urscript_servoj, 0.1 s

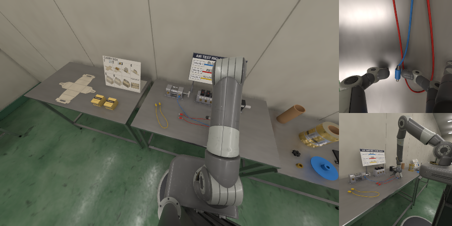R joints -9 51 -27 118 49 29 -55, 496 -116 9, 0 0 -100, 97 -25 0, 26, tips 0 -26 158, 30 125 157, 0 23 160, -30 125 157. Torso joints 881. Base. Camera 10 170 888, 55 11 -83, 19 -98 0
servoj([-0.1521, 0.8881, -0.4632, 2.0573, 0.8500, 0.5015, -0.9645])
rq_move(212)
set_thumb([0.000, -0.026, 0.158])
set_index([0.030, 0.125, 0.157])
set_middle([0.000, 0.023, 0.160])
set_ring([-0.030, 0.125, 0.157])
set_torso([0.881])
set_base([0.000, 0.000, 0.0000])

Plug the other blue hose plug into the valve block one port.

servoj([-0.1558, 0.8806, -0.4627, 2.0777, 0.8738, 0.4908, -0.9445])
rq_move(211)
set_index([0.030, 0.124, 0.157])
set_middle([0.000, 0.024, 0.160])
set_ring([-0.030, 0.124, 0.158])
set_base([0.000, 0.000, -0.0004])
